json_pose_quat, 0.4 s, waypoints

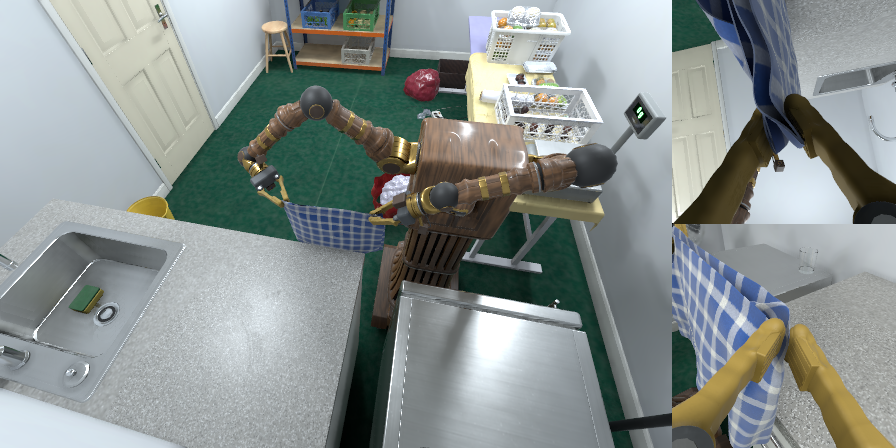R 308 -547 1096, 63 76 -18, 73 -65 -21, 2. L 316 -260 1095, 1 -81 -59, 100 4 -4, 4. Camera 876 -213 1796, -58 -17 -79, -23 97 -4
{"right": {"position": [0.308, -0.547, 1.096], "rotation": [0.332, -0.726, -0.252, -0.547], "gripper": 0.002}, "left": {"position": [0.316, -0.260, 1.095], "rotation": [0.314, 0.612, 0.648, -0.327], "gripper": 0.004}}

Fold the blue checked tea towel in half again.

{"right": {"position": [0.361, -0.545, 1.081], "rotation": [0.307, -0.800, -0.185, -0.482], "gripper": 0.000}, "left": {"position": [0.370, -0.256, 1.078], "rotation": [0.291, 0.564, 0.689, -0.351], "gripper": 0.005}}
